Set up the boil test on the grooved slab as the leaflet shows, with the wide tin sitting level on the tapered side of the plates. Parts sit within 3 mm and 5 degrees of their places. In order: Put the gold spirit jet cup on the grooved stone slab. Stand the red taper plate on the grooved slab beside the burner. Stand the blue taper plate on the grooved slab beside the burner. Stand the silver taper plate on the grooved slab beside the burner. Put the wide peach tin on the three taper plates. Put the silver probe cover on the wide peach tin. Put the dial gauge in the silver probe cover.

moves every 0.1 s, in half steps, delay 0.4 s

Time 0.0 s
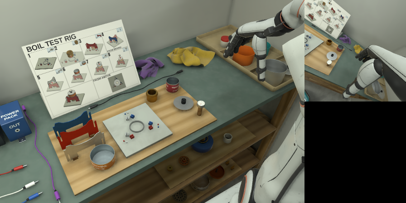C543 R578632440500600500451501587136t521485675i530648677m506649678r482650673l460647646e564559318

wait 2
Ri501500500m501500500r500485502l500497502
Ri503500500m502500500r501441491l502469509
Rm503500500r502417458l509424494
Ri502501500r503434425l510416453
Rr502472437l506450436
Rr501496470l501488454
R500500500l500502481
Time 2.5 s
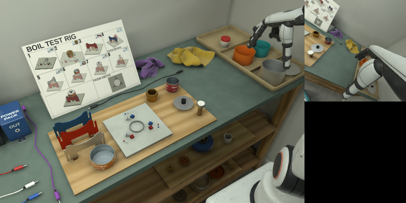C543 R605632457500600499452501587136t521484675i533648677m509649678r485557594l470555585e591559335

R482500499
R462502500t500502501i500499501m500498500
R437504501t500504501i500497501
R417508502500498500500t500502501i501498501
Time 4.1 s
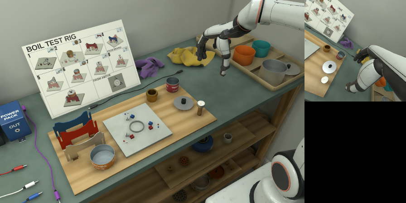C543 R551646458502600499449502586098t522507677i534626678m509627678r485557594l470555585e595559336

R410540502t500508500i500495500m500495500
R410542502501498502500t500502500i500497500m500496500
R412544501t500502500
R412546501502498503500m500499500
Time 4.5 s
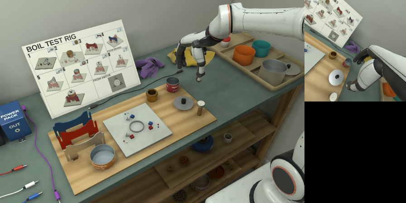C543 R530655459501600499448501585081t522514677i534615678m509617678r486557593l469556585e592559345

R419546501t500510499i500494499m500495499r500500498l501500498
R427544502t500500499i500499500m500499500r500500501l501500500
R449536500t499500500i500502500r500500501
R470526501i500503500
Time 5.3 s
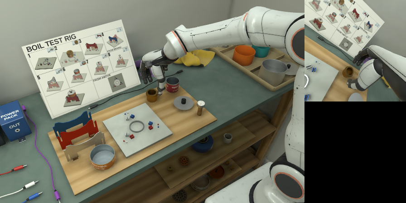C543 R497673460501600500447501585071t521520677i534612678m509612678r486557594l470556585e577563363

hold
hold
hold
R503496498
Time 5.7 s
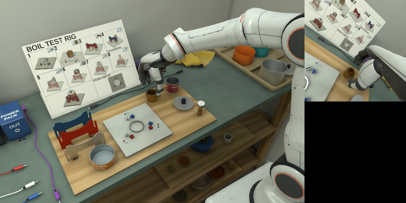C543 R497673460500600500447500585070t521520677i534612678m509612678r486557594l470556585e577563363

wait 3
R504510499500498500500
R504524499
R504536499
R503540498t500504500i500498500m500497500
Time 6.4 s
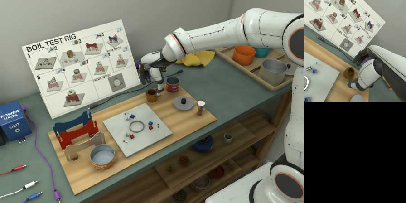C543 R498673460500600500446500584070t521520677i534612678m509612678r486557594l470556585e577563363

R503530498t500509500i500492500m500492500
R502516499503500500500t500513500i500488500m500488500
R503508500t500512500i500488500m500488500
Rt500500499i500501500m500499500
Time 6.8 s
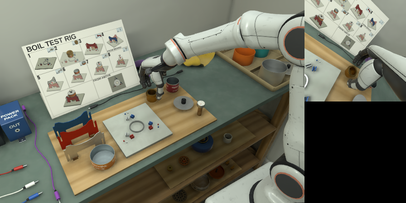C543 R498680460500600500446500584069t521521677i534612678m509612678r486557594l470556585e575564365

Rt501503499i500499500m500499499r500500498l500500498
R502498499t501508498i499497499m500497498r500500496l501500496
Rt501512498i499493499m500494498r500500496
Rm500495499r500500496l501501496
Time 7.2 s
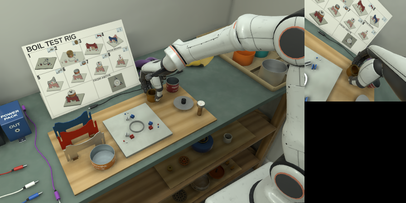C543 R498683460500600501446499584046t521532677i534601678m509600678r486557594l470556585e575564366

Rt500508499r500500496l501501496
Ri500495500m500496500r500501496
R503494498i500495499m500495499r500501496l500501497
R502480496t500509498i500494499r500501496l500501497
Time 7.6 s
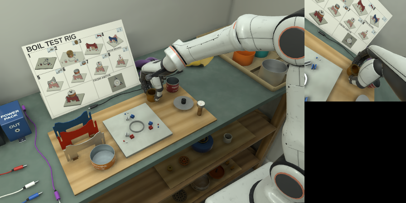C543 R498683460500600501446499584041t522536676i533599678m509598677r486557589l470556580e575564366

R498464488t500510498m500495499r500501496l500501497
R487454462r500501497l500501497
R478454431
R472464413r499502498l500501498
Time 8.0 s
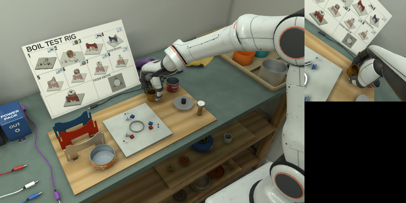C543 R498682460500600501446499584040t522536676i534598678m509597677r486557584l470558576e575564365

R468476405
R467486401
R469492402r500502499
R469500407
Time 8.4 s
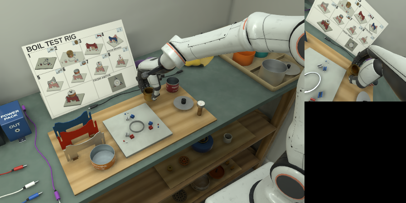C543 R494673447500600502446498584040t521536676i534598678m509597678r486559581l469559573e580561356

R472508413
R481516438
R490520465
R497514487
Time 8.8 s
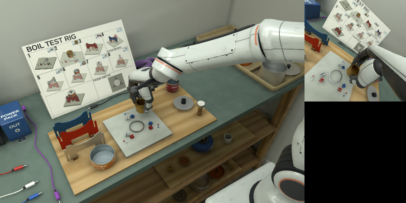C543 R487671426500600502446498584040t521536676i534598678m509597678r486561579l469559572e584559348

R502506496
R502500499497500500500
hold
R503498500
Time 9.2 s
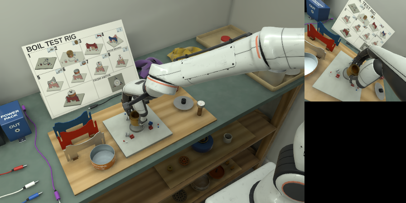C543 R483674417500600502446498584040t521536676i534598678m509597678r486561579l469559572e584559347

hold
hold
hold
R504508502501500502500
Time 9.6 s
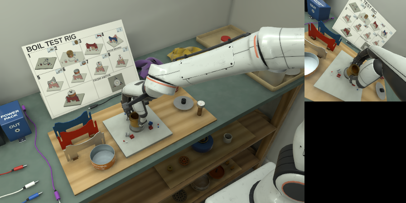C543 R483675416500600501446500584040t521536676i534598678m509597678r486561579l469559572e584559348

R502518503
R504522502501500502500
R503518500502498503500
R503514500
R503512500t501507499i499496500m500496499
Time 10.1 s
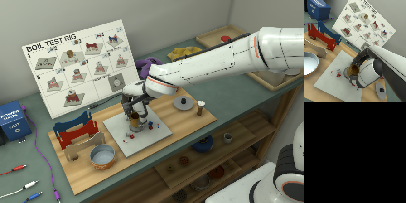C543 R484676417500600501446499584040t521536676i534598678m509597678r486561579l469559572e583559348

R503508500t500502500i500499500m500499500
Rt500499500i500501500m500501500
Rt500499500m500502500
Rt500498500i500502500m500502500
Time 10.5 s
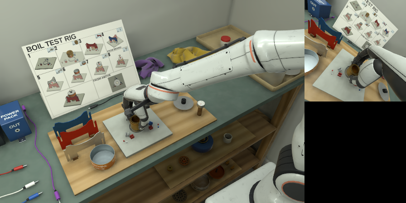C543 R484681417499600502445498584040t521536676i534598678m509597678r486561579l469559572e581560349

Rt500498500i500503500m500503500
Rt500495500i500506500m500506500r500499502l500499502
Rt500493500i500506500m500507500
Rt500494500r500497508l501497507
Rt500496500m500503500r500498505l501498505
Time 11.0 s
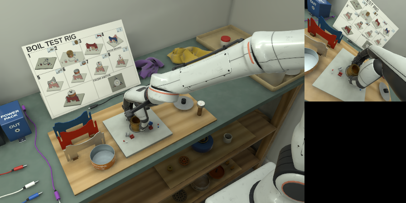C543 R484681417499600502445498584045t521534676i534600678m509599678r486561579l469559572e581560349

R503496500r500496506l502497505
R502480499r500498505l501498504
R497462500
R478448495r500500503l500500502
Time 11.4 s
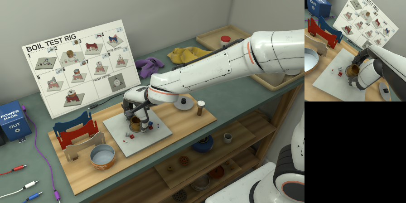C543 R484681417499600502445498584058t521527676i534607678m509607678r486558585l469556577e581560349

R456442486t500503500i499497500m500497500r500501503l500501503
R430448479499500498500t500505500i499495500m500495500
R413462474t500507500i500493500m500493500
R406472475497500500500t500504500
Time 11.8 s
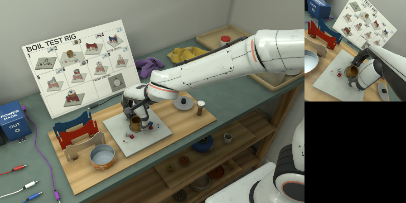C543 R483676417498600502446497584060t521526676i534607678m509608678r486556591l470554582e583559348

R405476473t500505500i500493500m500493500
R404480472500500500500t500509500
R405484473500500500500t500509500i500495500m500495500
R408490474498500501500t500503500i500495500m500495500
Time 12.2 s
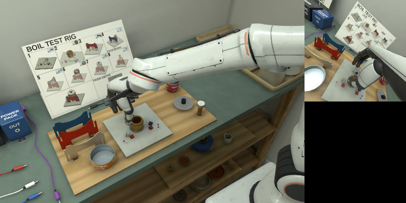C543 R464665412500600501446499584047t521532676i534600678m509601678r486557593l470555585e574561350

R417494476t500499500i500499500m500499500
R438502483t500503499i500498499m500498499r500500499l501501499
R463508489t500501500i500499500m500498500r500500501l501500500
R483506495500500503500t500501500m500499500r499500500
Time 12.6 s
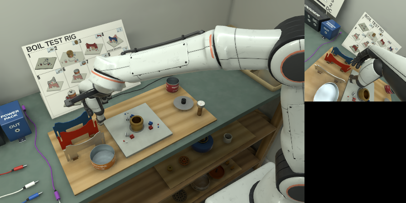C543 R442662405501600500446500584031t521540676i534593678m509594678r486557593l470555585e558567353

Rt501504499i500497499m500498499r500500498l500500498
Rt500501500i500499500m500499500r500501500l499500500
Rt500501500i500499500m500499500r500501500l500501500
Rt500504500i500498500m500498500r500501498l501501498
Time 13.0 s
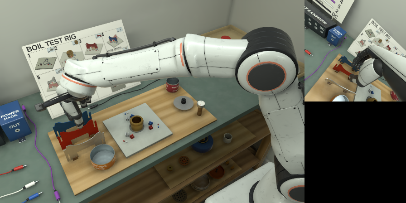C543 R432663403501600500446500584029t521541676i534591678m509592678r486557594l470555585e550571353

Rt500499500i500501500m500501500r500499501l501500501
Rt500498501
Rm500501501
R503500500
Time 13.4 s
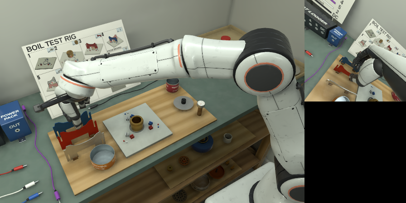C543 R432663403500600500446500584026t521543676i534590678m509590677r486558593l470556584e550571353

R504512499
R504528499
R503542498
R503546498t500504500i500498500m500497500
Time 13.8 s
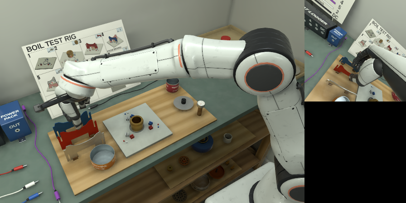C543 R432663403500600500446500584028t521542677i534591678m509591678r486557594l470556585e550571353

R503534498t500506500i500496500m500494500
R504520499t500506500i500496500
R504510499t500505500i500496500m500494500
Rt500505500i500496500m500494500
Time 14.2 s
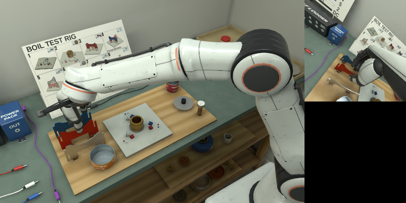C543 R432672402500600500446500584026t521543677i534591678m509590678r486557594l470556585e548572354

Rt500505500i500495500m500494500
Rt500505500i500495500m500494500
R503498500t500505500i500495500m500494500
Rt500505500i500495500m500495500
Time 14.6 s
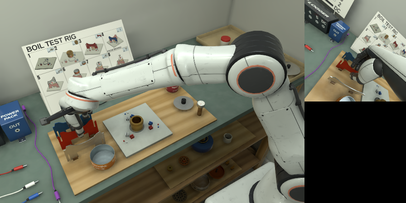C543 R432675402500600500446500584014t522549677i534586678m509583678r486557594l470556585e547573354

Rt500501499i500495500m500499499
Ri500495500
R502496499t500506498i499499499m500496498r500501499l500500499
R502478499t500511497i499498498m500494498r500501497l500500497
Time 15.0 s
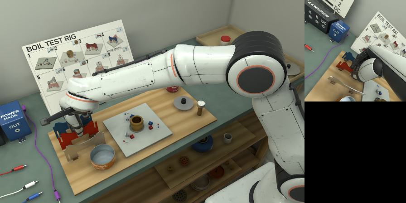C543 R432675402500600500446500584001t522555677i534579678m509576679r486557594l470556585e547572354

R507458499t501516496i499496498m500492497r500500496l501500496
R527440502i499495498m499491496r500500496l501501496
R551430506501500502500r500500496l501501496
R573432508i498493497r500500496l501501496
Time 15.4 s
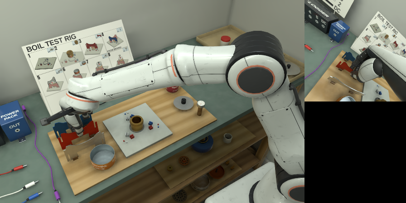C543 R432675402500600500446500584000t522556677i533576678m509575678r486557593l470556584e548572354

R590444510500500503500r500501496l500501497
R597458513r500501496l500501497
R601466512498500501500i499494498r499501496l500501497
R604476512500500503500
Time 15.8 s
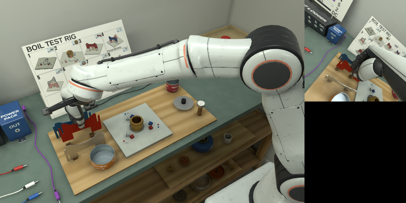C543 R439662403499600501446498584000t522558677i534577678m509575678r486557588l470557579e560566352

R604486512t501513495r499501497l500501497
R604502512500502500500
R601516512500502500500r500502498l500501498
R586540511500500500500
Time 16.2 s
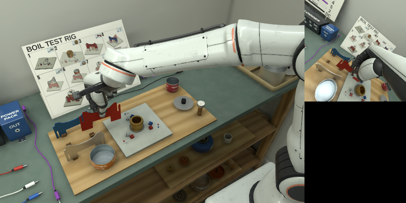C543 R463653406495600501446496584000t522558677i533577678m509575678r486558582l470558575e581560347

R566556509500500500500
R538556506r500502499
R514540502
R503522500
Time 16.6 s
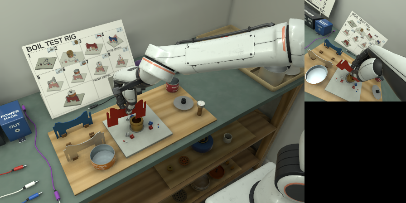C543 R484657409493600501446495584000t522557676i533577678m509575678r486560580l469559572e597559340

hold
hold
hold
hold
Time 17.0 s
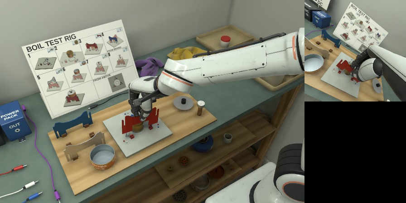C543 R489666409493600501446496584000t522557676i533577678m509574678r486561579l469559572e597559340

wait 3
R501500502
hold
hold
R503498500
R503500500500498500500
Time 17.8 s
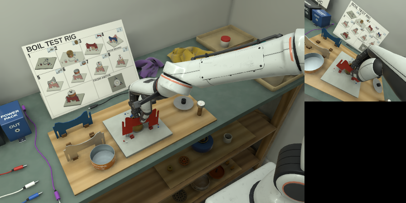C543 R489666410494600501447496584000t522557676i533577678m509574678r486561579l469559572e596559341

R501506502503490500500
R501514504504482499500
R502518503502486499500
R501514502
R502510499
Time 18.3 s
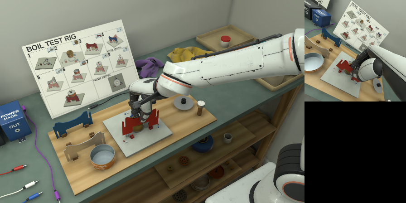C543 R488667410494600502445495583000t522557676i533577678m509574678r486561579l469559572e596559341

R503508500
R507506502
R508504504
R503504500503500498500
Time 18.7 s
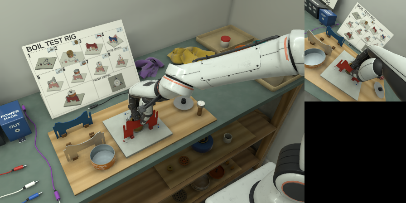C543 R488670410495600502438495579000t522557676i533577678m509574678r486561579l469559572e595559341

R498506497505500493500
R498506497504500492500
R498504497
R499504498502500499500
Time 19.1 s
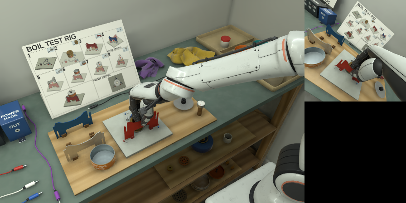C543 R489672411494600503439495579000t522557676i533577678m509574678r486561579l469559572e594559342

hold
hold
Rt500510497i499495498m500495497
Rt500503499i500498499m500498499
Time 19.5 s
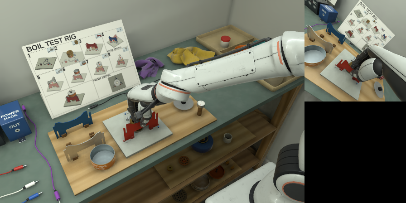C543 R488673410499600505438495579000t522557676i533577678m509574678r486561579l469559572e592559343

Rt500499500i500501500m500501500
Rt500499500i500502500m500501500
Rt500499500i500502500m500502500
Rt500498500i500503500m500503500
R503498500t500494500i500505500m500507500r500499502l500499502
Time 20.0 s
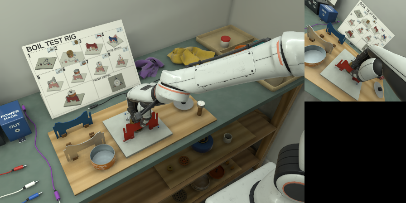C543 R488673410499600506438495579000t522556677i534577677m509575678r486561579l469559572e592559343

Rt500492500i500507501m500509500
Rt500494500i500504501r500497508l500499506
Ri500502500r500498505l502496506
Rr500496506l501498507
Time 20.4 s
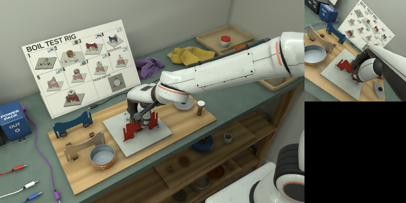C543 R488673410499600505438495579006t521553677i534581677m509579678r486561580l469559572e592559343

Rr500497505l501499506
R503496500
R502480499r500500503
R497464500r500501502l500500501
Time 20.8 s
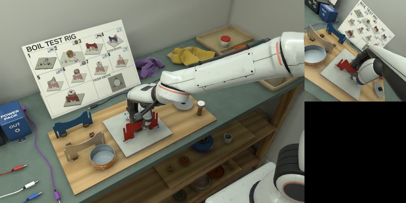C543 R488673410499600505438495579017t521547677i534585678m509586678r486558586l470556579e592559343

R476458501
R451460506497502500500r500501502
R427472507
R408482507499504498500t500497500i500503500m500503500
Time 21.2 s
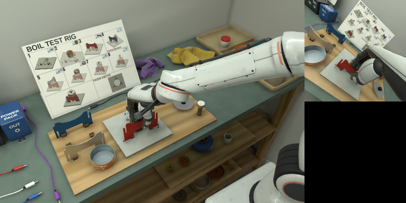C543 R488670410499600506438495579017t521547677i534586678m509586678r486556592l470556584e594559342

R402490509499506498500
R402490509498504501500
R402492509498504501500
R404494507t500498500i500502500m500502500
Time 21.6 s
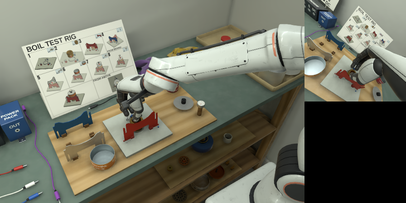C543 R473663411500600504440497580019t521546677i534586678m509587678r486557594l469556584e583559347

R401496507500504503500t500498500
R402498509500504503500i500502500
R408502509500504503500
R417506507
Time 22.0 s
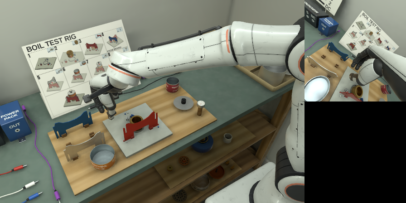C543 R453662413501600503443499582023t521544677i534589678m509589678r486557594l469556584e564564353

R440508504500502503500
R464508503
R486504501
hold
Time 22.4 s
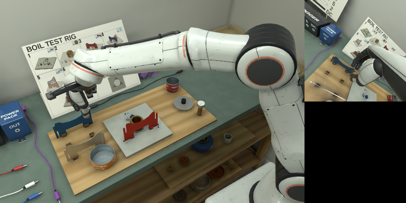C543 R431662414502600501445500584027t521542677i534591678m509591678r486557594l469556584e546574358

hold
hold
hold
hold
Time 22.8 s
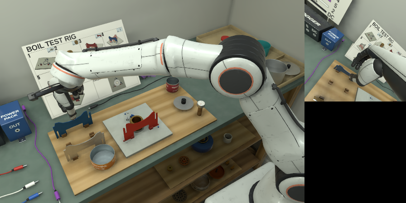C543 R424664415501600501446500584027t521542677i534591678m509591678r486557594l469556584e542577359

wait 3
R503496498
hold
hold
R503498500
R503506500
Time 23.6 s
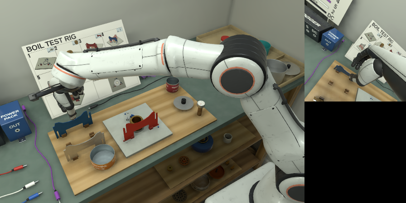C543 R424664415501600501446499584027t521542677i534591678m509591678r486557594l469556584e542577359

R504518499
R504532499498502501500
R504542499
R504540499t500505500i500496500m500494500
R502526499
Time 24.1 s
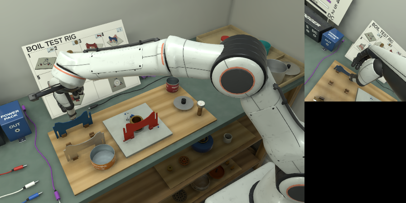C543 R424665415501600501446499584027t521542677i534591678m509591678r486557594l469556584e542577359

R502512499t500505500i500496500m500494500
R502504499t500505500i500496500m500494500
Rt500504500i500496500m500494500
Rt500505500i500495500m500494500
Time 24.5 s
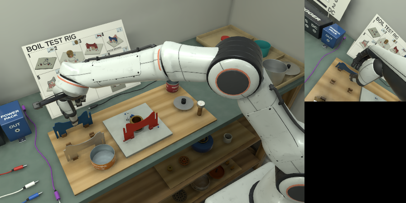C543 R424674415500600500447500585022t521545677i534589678m509587678r486557594l469556584e540579359

Rt500505500i500495500m500494500
Rt500505500i500495500m500494500
Rt500505500i500495500
R504498499t500500499i500495500m500499499
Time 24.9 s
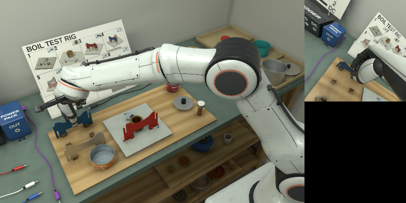C543 R424675415500600501446500584009t521551677i534584678m509580678r486557594l469556584e540579359

Rt500500499i500495500
Rt500507498i499499499m499495498r500501499
Rt501513497i499498498m499493497r500500496l501500497
R503488500t501516495i498496497m499491496l501501496
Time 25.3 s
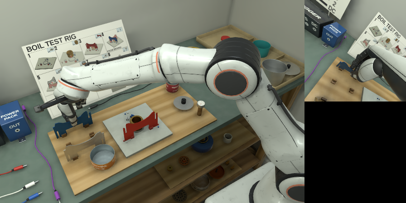C543 R424675415500600501446500584000t522555677i534577678m509575679r486557594l469556584e540579359

R503472500r500500496
R516460500500488503500r499500496l501501496
R538456503500466503500t501513496r499500496
R553462509498456501500i499494498r500501496l500501497
